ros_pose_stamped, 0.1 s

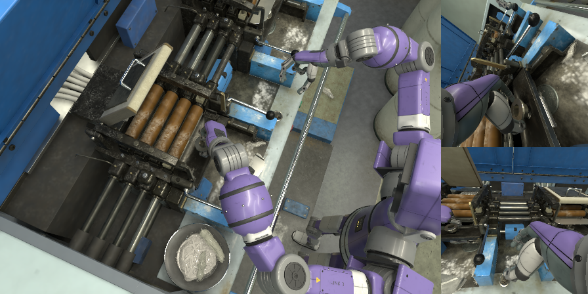R 418 -249 196, 16 48 -86, 94 -33 -1, 49, tips 15 15 125, 24 78 125, 7 79 125, -10 41 66. L 595 16 146, 51 14 -85, -28 96 0, 30, tips 16 -16 124, 15 -76 125, 6 -46 62, -10 -43 56. Base. Camera 385 346 1067, 16 -34 -93, -92 -40 -1
right_pose: {position: {x: 0.4177, y: -0.2490, z: 0.1965}, orientation: {x: -0.787, y: -0.559, z: -0.210, w: 0.154}}
right_gripper: {position: 0.0488}
right_thumb: {thumb_x: 0.0149, thumb_y: 0.0148, thumb_z: 0.1246}
right_index: {index_x: 0.0237, index_y: 0.0782, index_z: 0.1253}
right_middle: {middle_x: 0.0066, middle_y: 0.0789, middle_z: 0.1253}
right_ring: {ring_x: -0.0098, ring_y: 0.0405, ring_z: 0.0661}
left_pose: {position: {x: 0.5947, y: 0.0165, z: 0.1456}, orientation: {x: -0.134, y: 0.951, z: 0.037, w: 0.275}}
left_gripper: {position: 0.0303}
left_thumb: {thumb_x: 0.0160, thumb_y: -0.0155, thumb_z: 0.1242}
left_index: {index_x: 0.0151, index_y: -0.0763, index_z: 0.1254}
left_middle: {middle_x: 0.0062, middle_y: -0.0455, middle_z: 0.0623}
left_ring: {ring_x: -0.0104, ring_y: -0.0431, ring_z: 0.0558}
base: {forward: 0.0000, left: 0.0000, turn_left: 0.000}

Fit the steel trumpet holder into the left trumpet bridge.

right_pose: {position: {x: 0.4176, y: -0.2490, z: 0.1965}, orientation: {x: -0.787, y: -0.559, z: -0.210, w: 0.154}}
right_gripper: {position: 0.0487}
right_thumb: {thumb_x: 0.0153, thumb_y: 0.0148, thumb_z: 0.1246}
right_index: {index_x: 0.0238, index_y: 0.0776, index_z: 0.1252}
right_middle: {middle_x: 0.0066, middle_y: 0.0797, middle_z: 0.1253}
right_ring: {ring_x: -0.0099, ring_y: 0.0405, ring_z: 0.0655}
left_pose: {position: {x: 0.5950, y: 0.0166, z: 0.1458}, orientation: {x: -0.133, y: 0.949, z: 0.040, w: 0.283}}
left_gripper: {position: 0.0154}
left_thumb: {thumb_x: 0.0157, thumb_y: -0.0275, thumb_z: 0.1224}
left_index: {index_x: 0.0163, index_y: -0.0648, index_z: 0.1235}
left_middle: {middle_x: 0.0063, middle_y: -0.0455, middle_z: 0.0622}
left_ring: {ring_x: -0.0104, ring_y: -0.0422, ring_z: 0.0561}
